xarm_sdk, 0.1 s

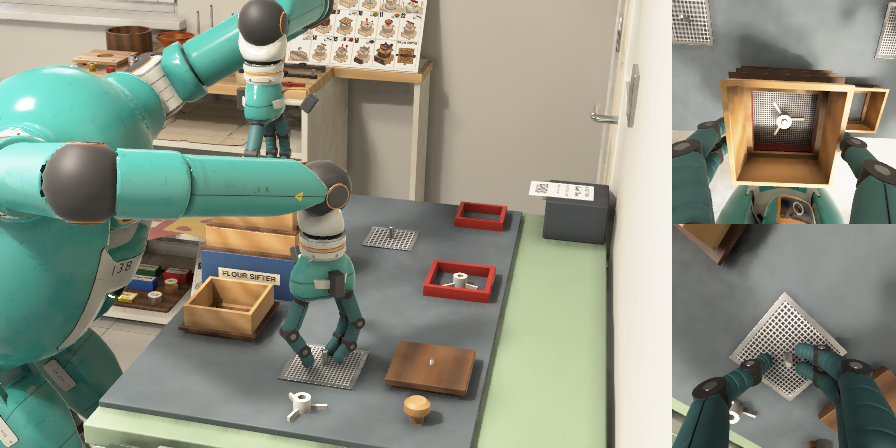R 536 -247 33, 0 0 -100, 71 71 0, 24, tips 0 -21 145, 12 20 146, -12 20 147. L 374 9 187, 1 -1 -100, -1 -100 1, 110, tips 0 65 146, 12 -63 147, -12 -63 147. Base. Camera 832 -1354 688, -23 90 -38, 97 25 1
right.set_servo_cartesian([536.1, -246.6, 32.9, -180.0, 0.1, 134.9])
right.set_gripper_position(164)
right.move_thumb(0.0, -21.3, 145.5)
right.move_index(11.5, 20.0, 146.5)
right.move_middle(-11.5, 20.1, 146.5)
left.set_servo_cartesian([374.3, 9.0, 186.6, 179.6, -0.3, -0.4])
left.set_gripper_position(744)
left.move_thumb(0.0, 64.8, 146.5)
left.move_index(11.5, -62.7, 147.3)
left.move_middle(-11.5, -62.6, 147.0)
base.move(0.0, 0.0, 0.0)

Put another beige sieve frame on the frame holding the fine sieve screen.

right.set_servo_cartesian([536.0, -246.7, 32.9, -180.0, 0.1, 134.9])
right.set_gripper_position(163)
right.move_thumb(0.0, -21.2, 145.0)
right.move_index(11.5, 19.9, 146.5)
right.move_middle(-11.5, 20.5, 146.6)
left.set_servo_cartesian([373.6, 6.3, 186.6, 180.1, -0.1, -0.4])
left.set_gripper_position(643)
left.move_thumb(0.0, 38.5, 148.8)
left.move_index(11.5, -41.0, 149.3)
left.move_middle(-11.5, -41.6, 148.9)
